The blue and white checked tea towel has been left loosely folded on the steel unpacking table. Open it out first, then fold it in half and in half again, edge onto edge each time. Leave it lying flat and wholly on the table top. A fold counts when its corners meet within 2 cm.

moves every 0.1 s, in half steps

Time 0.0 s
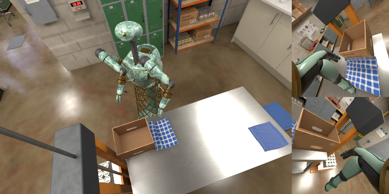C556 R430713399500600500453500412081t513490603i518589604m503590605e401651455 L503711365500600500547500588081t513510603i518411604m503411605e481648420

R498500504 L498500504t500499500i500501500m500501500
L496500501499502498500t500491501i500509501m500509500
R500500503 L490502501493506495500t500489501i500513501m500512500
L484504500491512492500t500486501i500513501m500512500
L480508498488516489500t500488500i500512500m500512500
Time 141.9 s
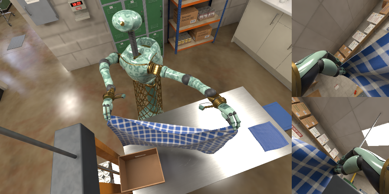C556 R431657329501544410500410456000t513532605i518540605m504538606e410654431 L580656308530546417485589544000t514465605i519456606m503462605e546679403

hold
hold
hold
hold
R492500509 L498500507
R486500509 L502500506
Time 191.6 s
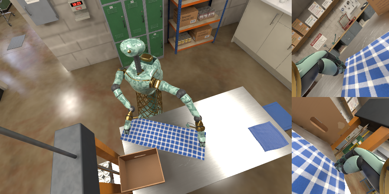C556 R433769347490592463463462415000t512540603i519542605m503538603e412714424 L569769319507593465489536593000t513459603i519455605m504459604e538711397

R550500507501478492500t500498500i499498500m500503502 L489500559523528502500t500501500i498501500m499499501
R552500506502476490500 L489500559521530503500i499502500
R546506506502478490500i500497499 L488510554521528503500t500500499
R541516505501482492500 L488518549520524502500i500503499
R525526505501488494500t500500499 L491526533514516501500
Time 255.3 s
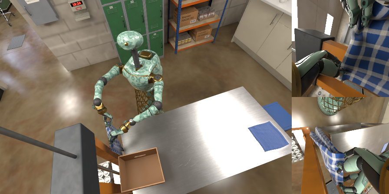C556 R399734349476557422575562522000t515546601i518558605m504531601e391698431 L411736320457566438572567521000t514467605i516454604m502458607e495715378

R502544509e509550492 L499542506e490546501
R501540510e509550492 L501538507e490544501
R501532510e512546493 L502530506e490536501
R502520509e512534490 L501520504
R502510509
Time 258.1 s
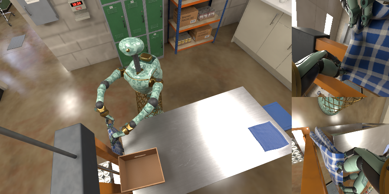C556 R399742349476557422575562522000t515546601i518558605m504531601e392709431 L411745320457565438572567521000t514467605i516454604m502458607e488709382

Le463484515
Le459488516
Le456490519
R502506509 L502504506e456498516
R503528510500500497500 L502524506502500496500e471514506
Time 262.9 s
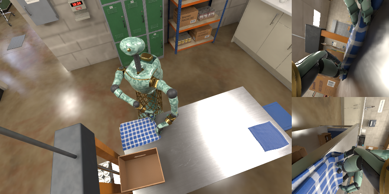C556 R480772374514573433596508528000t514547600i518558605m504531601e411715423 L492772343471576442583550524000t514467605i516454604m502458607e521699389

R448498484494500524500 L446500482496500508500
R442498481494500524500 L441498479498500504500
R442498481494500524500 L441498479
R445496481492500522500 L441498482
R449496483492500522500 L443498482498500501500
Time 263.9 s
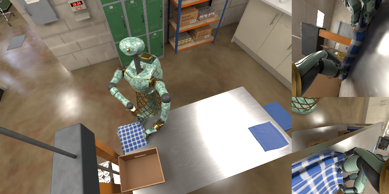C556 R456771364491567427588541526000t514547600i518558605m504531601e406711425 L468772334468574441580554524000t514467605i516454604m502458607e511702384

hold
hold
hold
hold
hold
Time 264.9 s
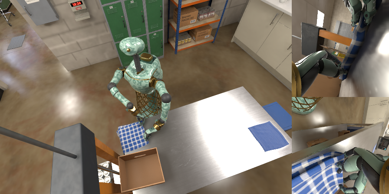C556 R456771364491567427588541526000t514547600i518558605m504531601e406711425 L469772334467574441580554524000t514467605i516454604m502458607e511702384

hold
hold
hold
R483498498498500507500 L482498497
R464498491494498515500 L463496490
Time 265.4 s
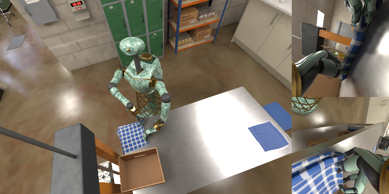C556 R455771364489567426587543526000t514547600i518558605m504531601e406710425 L467772333467574441580554524000t514467605i516454604m502458607e510702384

R448496484493498519500 L443496482
R437494477491500523500e492508499 L431496477
R430494475489500527500 L427494475502500499500
R430494475490500529500 L427492475
R435492479492502530500 L428490476500500497500
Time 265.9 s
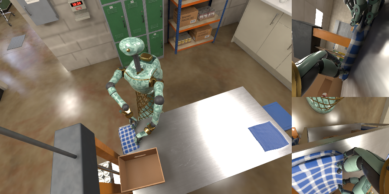C556 R437769356476557421574563523000t514547600i518558605m504531601e403710426 L449771326468575442581553524000t514467605i516454604m502458607e497705382

R438490482490502532500 L431490480
R442488483488500533500 L436486483500500497500
R446486485488500533500 L439484483
R447486487488500533500 L440482485500500497500
R449486488488500536500 L442484486500500497500
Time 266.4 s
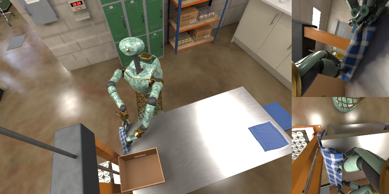C556 R421766350461539417551585515000t514547600i518558605m504531601e405707427 L431768320470576443583551525000t514467605i516454604m502458607e485708383

R447486490488500536500 L442482486499500496500
R450486490488502533500 L443482488499500496500
R457488492492502528500e505516493 L452486493500500497500
R468492496492500522500 L463490497500500497500
R476494499494500515500 L476492499
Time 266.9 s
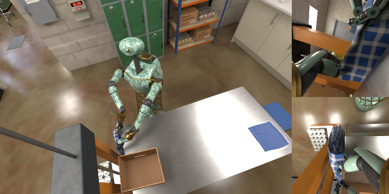C556 R408762346452518414525597507000t514547600i518559605m504531601e408706426 L417764315473578443585547525000t514467605i516454604m502458607e477714384

R486494502496500511500 L486492502
R493498504
L501498510
hold
hold
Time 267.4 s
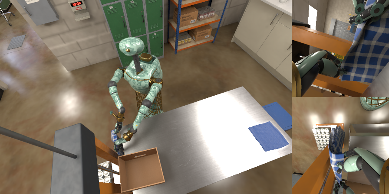C556 R406761345451515414520598506000t514547600i518559605m504531601e409706426 L414763314473578443585547525000t514467605i516454604m502458607e476717384

hold
hold
hold
hold
hold
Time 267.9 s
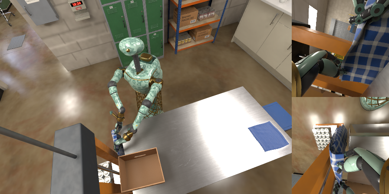C556 R406761345451515414520598506000t514547600i518559605m504531601e408706426 L414763314473578443585547525000t514467605i516454604m502458607e476717384

hold
hold
hold
hold
hold
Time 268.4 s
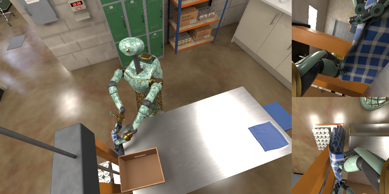C556 R406761345451515414520598506000t514547600i518559605m504531601e408706426 L414763314473578443585547525000t514467605i516454604m502458607e476717384

L503500513
hold
hold
hold
hold
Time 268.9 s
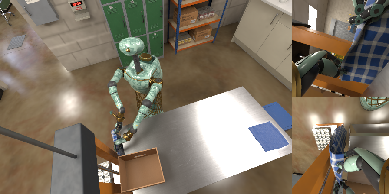C556 R406761345451515414520598506000t514547600i518559605m504531601e408706426 L414763314473578443585547525000t514467605i516454604m502458607e476717384

hold
hold
hold
hold
hold
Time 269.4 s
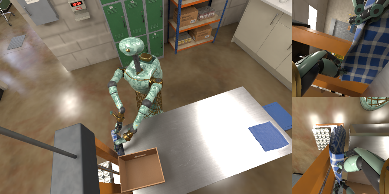C556 R406761345451515414520598506000t514547600i518559605m504531601e408706426 L414764314473578443585547525000t514467605i516454604m502458607e476717384

hold
hold
hold
hold
hold
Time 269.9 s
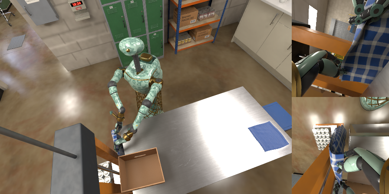C556 R406761345451515414520598506000t514547600i518559605m504531601e408706426 L414764314473578443585547525000t514467605i516454604m502458607e476717384

hold
R512500511 L516500516
R527500514 L531500521
R544500518e513510494 L546500527
R556500524e508516494 L558500529
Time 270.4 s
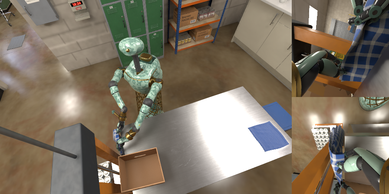C556 R411761347451515414520598506000t514547600i518559605m504531601e411706426 L420764316473578443585547525000t514467605i516454604m502458607e480711384

R567502527e511522491 L568500532502498499500
R574504529e517528489 L578502534
R577502530e525528489 L581504534
R576502528500500497500e529528491 L577504533
R566502526504500489500e520524493 L568502529
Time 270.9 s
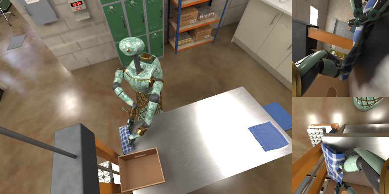C556 R432762353451515414520598506000t514547600i518559605m504531601e416710424 L441764323474578443584547526000t514467605i516454604m502458607e492700384

R554502520506500482500 L557504525500500497500
R540504516508500475500 L545506520
R531504516510500468500 L535504517500500497500
R527504514510500465500 L531504516502500496500e528502500
R527504514510500465500 L533506514
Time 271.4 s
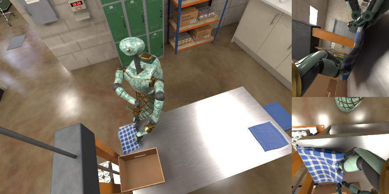C556 R444764357457534416544589513000t514547600i518559605m504531601e416712424 L454766328475579443585545526000t514467605i516454604m502458607e501697386

R529504513510500465500 L534504513
R529504513510500465500 L536504515500500497500
R527504514509500464500 L534504516
R527504514509498464500 L533506514502500496500
R526504512510500465500e485528497 L533504514
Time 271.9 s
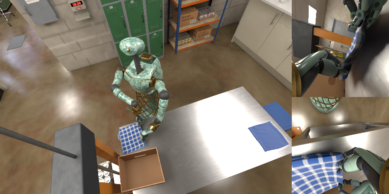C556 R453766360472554421571567521000t514547600i518559605m504531601e410715424 L464767331477580444586543526000t514467605i516454604m502458607e508696387

R527504514510500465500e489526496 L534504516
R533506514510500465500 L537504516500500497500
R538506518510500465500 L544504518502500496500
R545506520510500465500 L551504520502500496500
R552508522510498465500 L556504521501500494500
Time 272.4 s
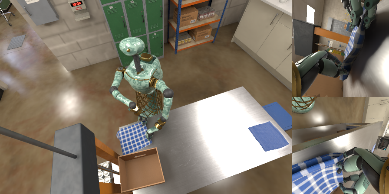C556 R464768363493568427589538526000t514547600i518559605m504531601e407721423 L476769334479581445587541526000t514467605i516454604m502458607e516695389

R555508522509498464500 L559504521502500493500
R555508522509500464500 L559504521
R555508522512500464500 L558504522502498496500
R552508522510500465500 L555504522502498493500
R542506519508500472500 L547504518
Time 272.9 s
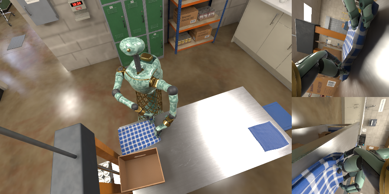C556 R480770368517573434596503528000t514547600i518559605m504531601e409730423 L493770339483582446589536528000t514467605i516454604m502458607e522694393

R531504516506500479500 L536502515502500496500
R522504513503500485500 L525502511
R513502510502500490500e511526504 L515500508500500497500
R506500508e511520504
R501500507500500497500e510510499 L501498504
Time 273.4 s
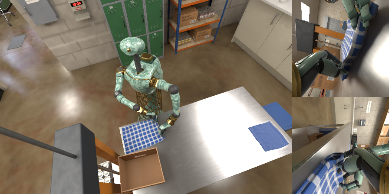C556 R487771369526573437595490528000t514547600i518559605m504531601e411736424 L499771341485583447590534528000t514467605i516454604m502458607e524693394

Re504500499
hold
hold
R499498506
R499488506e508496501 L498490504e502498496
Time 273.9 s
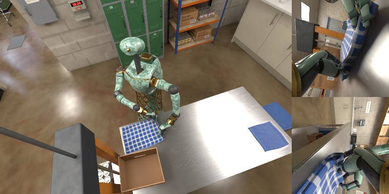C556 R487771370527573437595489528000t514547600i518559605m504531601e411736423 L499771341485583447590534528000t514467605i516454604m502458607e524693395

R499472506e508480501 L498474504e502480496
R499460506e507464499 L498458504e499466496
R498450507e507456499 L498448504e496458498
R498448507e506456498 L498448504e496458498
R497454505e507460499 L498456504e499464496
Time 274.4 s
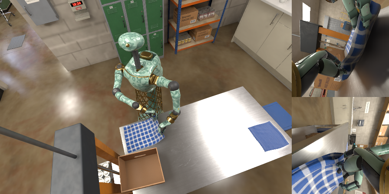C556 R487760370527573437595489528000t514547600i518559605m504531601e411725423 L499760341485583447590534528000t514467605i516454604m502458607e523682395

R498460504e508464501 L500462503e502468493
R498470504e510470502 L500470503e505474491
R499486506 L499484506
hold
hold
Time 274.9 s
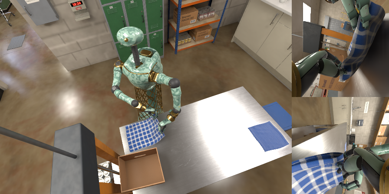C556 R487754369527573437595489528000t514547600i518559605m504531601e411719424 L500754342485583447590534528000t514467605i516454604m502458607e524676395

hold
hold
R490486503498500501500 L489486499500500497500
R479472499498500504500 L476472496501500494500
R466458497498500504500 L465460495502500493500
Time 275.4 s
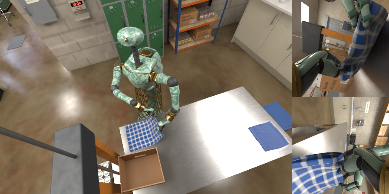C556 R484750368525573436596491528000t514547600i518559605m504531601e409717423 L496750340488584447591531528000t514467605i516454604m502458607e521673395

R459450495498500504500 L458450491501500492500
R454442492499500506500 L450442487502502490500
R451438491498500507500 L447438487504502489500
R451436491498500507500 L447438487503500487500
R450436490498500507500 L447436487501500489500
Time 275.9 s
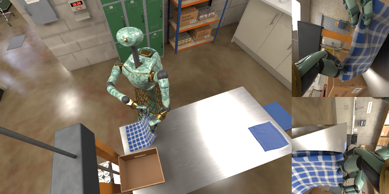C556 R470733365521573436596497529000t514547600i518559605m504531601e403707424 L483733336497586450594520528000t514467605i516454604m502458607e506662401

R450436490497500505500e493478504 L447436487502500490500
R453436490497500505500 L449438485502500490500
R451438488498500507500 L446438485504500489500
R453438490498500507500 L447438487504502489500
R458448493 L457448489501500492500
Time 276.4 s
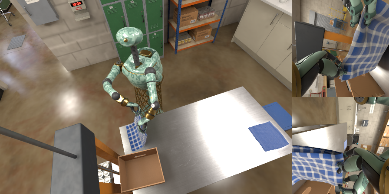C556 R457716361518573434596503529000t514547600i518559605m504531601e401698425 L469716331506588453596508528000t514467605i516454604m502458607e487659407

R469460497498502504500 L468462493501500494500
R480472498 L477472498500500497500
R487482500497500503500 L486480499500500497500
R493490504498500501500 L493490501
hold
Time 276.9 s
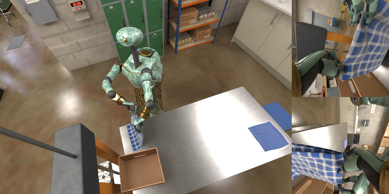C556 R452710359516573434596505529000t514547600i518559605m504531601e402693426 L464711330509588453596505528000t514467605i516454604m502458607e481661408

hold
hold
hold
L499498506
R498502507
hold
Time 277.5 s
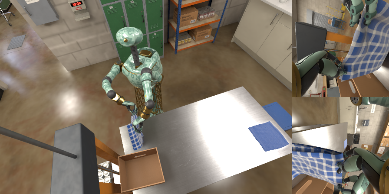C556 R452710359516573434596505529000t514547600i518559605m504531601e402693426 L464711330509588453596505528000t514467605i516454604m502458607e481661408

R498500507
hold
hold
hold
hold
hold
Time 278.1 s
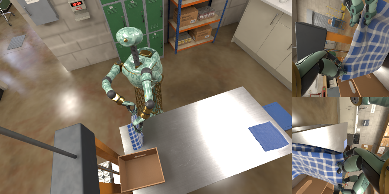C556 R452710359516573434596505529000t514547600i518559605m504531601e402693426 L464711330509588453596505528000t514467605i516454604m502458607e481661408

R512514511499502498500 L512512508500500503500
R528528515499502496500 L529526513
R542540519501504494500 L545538517498500504500
R555550522501506492500 L558548519498500507500e557494484
R565560524499506490500e505540491 L569558523498498510500
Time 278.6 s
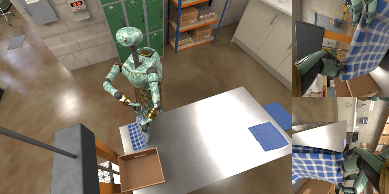C556 R463721363517572433597500525000t514547600i518559605m504531601e400698426 L475721333504588452595511528000t514467605i516454604m502458607e491659407

R570568528499506490500e511544491 L574566527498498510500
R571574529500508487500 L573572528498500507500
R566576529498508486500 L570574528498500507500
R561578527498508486500 L566576526498500510500
R559582527500508487500e536544493 L562580524496500511500e540530477
